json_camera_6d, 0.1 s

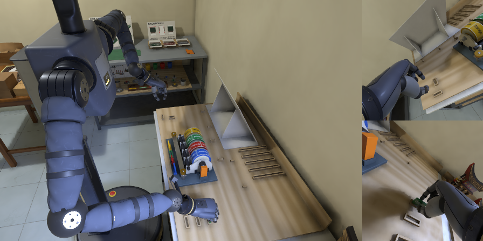R 108 370 900, 22 74 63, 96 -29 0, 5, tips 15 33 124, 15 63 125, 7 44 74, -10 40 66, -21 39 60. L -114 -127 1317, 10 77 63, -98 19 -8, 9, tips 15 -30 124, 15 -64 126, 6 -44 74, -10 -40 66, -22 -39 60. Base. Camera 891, -1 -79 -62
{"right": {"position": [0.108, 0.370, 0.900], "rotation": [-0.184, -0.606, 0.774, 0.957, -0.289, 0.002], "gripper": 0.005, "thumb": [0.015, 0.033, 0.124], "index": [0.015, 0.063, 0.125], "middle": [0.007, 0.044, 0.074], "ring": [-0.010, 0.040, 0.066], "little": [-0.021, 0.039, 0.060]}, "left": {"position": [-0.114, -0.127, 1.317], "rotation": [0.184, 0.611, -0.770, -0.978, 0.191, -0.082], "gripper": 0.009, "thumb": [0.015, -0.030, 0.124], "index": [0.015, -0.064, 0.126], "middle": [0.006, -0.044, 0.074], "ring": [-0.010, -0.040, 0.066], "little": [-0.022, -0.039, 0.060]}, "base": [0.000, 0.000, 0.000]}

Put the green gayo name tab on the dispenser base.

{"right": {"position": [0.108, 0.370, 0.900], "rotation": [-0.184, -0.606, 0.774, 0.957, -0.289, 0.002], "gripper": 0.000, "thumb": [0.015, 0.037, 0.124], "index": [0.015, 0.058, 0.125], "middle": [0.007, 0.044, 0.074], "ring": [-0.010, 0.040, 0.066], "little": [-0.021, 0.039, 0.060]}, "left": {"position": [-0.114, -0.127, 1.317], "rotation": [0.184, 0.611, -0.770, -0.978, 0.191, -0.082], "gripper": 0.009, "thumb": [0.015, -0.030, 0.124], "index": [0.015, -0.063, 0.125], "middle": [0.006, -0.044, 0.075], "ring": [-0.010, -0.040, 0.066], "little": [-0.021, -0.039, 0.060]}, "base": [0.000, 0.000, 0.000]}
